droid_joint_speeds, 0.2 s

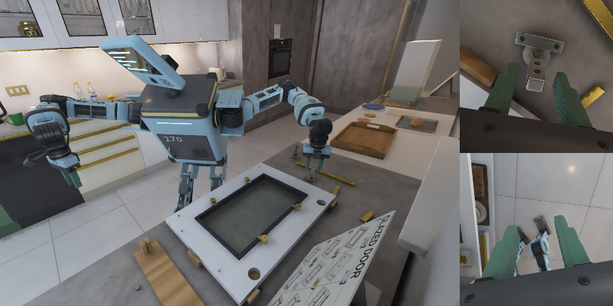R joints 147 57 -116 111 -76 84 -115, 474 -301 163, 0 0 -100, -26 -97 0, 40. L joints 101 138 -93 117 -85 71 -27, 109 633 71, 0 0 -100, 8 100 -1, 40. Torso joints 381. Base. Camera 978 446 610, -86 -21 -47, -21 98 -5

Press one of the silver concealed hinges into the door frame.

[-0.01, 0.00, 0.00, 0.00, 0.00, 0.00, 0.00, 0.63, 0.05, -0.08, -0.26, -0.02, -0.14, -0.18, 0.07, 0.64, 0.001, 0.000, 0.000, 0.00]
